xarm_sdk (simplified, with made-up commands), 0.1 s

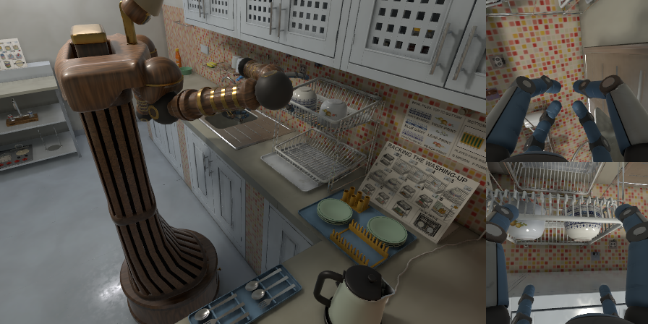R 680 -128 507, 83 22 -51, 17 78 61, 195, tips 0 -110 179, 110 0 179, 0 110 179, -110 0 179. L 680 317 226, 95 2 -30, -22 -63 -74, 36, tips 0 28 179, 27 0 178, 0 -27 178, -28 0 179. Base. Camera -87 -1291 980, 35 76 -54, 91 -42 0
right.set_servo_cartesian([680.1, -128.3, 506.7, 129.9, 37.6, 131.5])
right.set_gripper_position(850)
right.move_thumb(0.0, -109.6, 178.5)
right.move_index(109.6, 0.2, 179.2)
right.move_middle(0.0, 110.2, 178.9)
right.move_ring(-110.2, 0.0, 179.1)
left.set_servo_cartesian([679.8, 317.5, 225.8, -112.2, -36.8, -75.1])
left.set_gripper_position(155)
left.move_thumb(0.0, 27.9, 178.9)
left.move_index(27.1, -0.4, 178.2)
left.move_middle(0.2, -27.4, 178.4)
left.move_ring(-27.9, -0.2, 178.5)
base.move(0.0, 0.0, 0.0)

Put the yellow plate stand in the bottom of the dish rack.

right.set_servo_cartesian([680.4, -129.7, 506.4, 129.9, 37.6, 131.5])
right.move_thumb(0.0, -109.7, 178.5)
right.move_index(109.5, 0.3, 179.3)
right.move_middle(0.0, 110.1, 179.0)
right.move_ring(-110.1, 0.0, 179.1)
left.set_servo_cartesian([680.1, 316.3, 225.9, -112.3, -36.7, -75.0])
left.move_thumb(0.0, 27.4, 178.1)
left.move_index(27.5, -0.4, 178.4)
left.move_middle(0.2, -27.8, 178.5)
left.move_ring(-28.0, -0.2, 178.5)
base.move(-0.6, -55.2, 2.3)
